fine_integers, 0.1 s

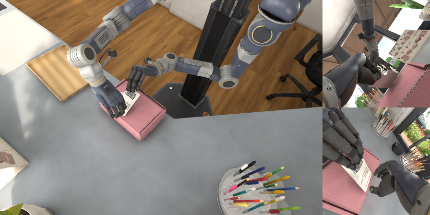R 576 -58 870, 0 -1 -100, -3 100 -1, 35, tips 15 22 125, 21 72 125, 4 72 125, -13 73 122, -28 74 109. L 488 -70 899, 90 16 -41, -44 33 -83, 0, tips 15 -39 124, 21 -48 125, 4 -46 125, -12 -47 122, -27 -49 110. Base. Camera 808 282 1554, -45 -26 -86, -65 75 11
57622,-5768,86993,439,-31398,168,3527,1482,2170,12492,2092,7172,12547,359,7221,12519,-1261,7277,12163,-2783,7431,10874,48823,-6988,89858,-12643,16172,-6200,0,1533,-3862,12415,2058,-4801,12480,429,-4626,12489,-1234,-4703,12201,-2739,-4893,10951,0,0,0

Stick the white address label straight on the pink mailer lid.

57618,-5784,86991,440,-31397,166,3531,1485,2163,12495,2068,7224,12549,355,7229,12515,-1264,7338,12165,-2789,7414,10874,48252,-6995,89194,-12640,16181,-6199,0,1736,-4715,12090,2011,-4393,12321,397,-4487,12409,-1233,-4771,12198,-2743,-4954,10947,-9,7,0
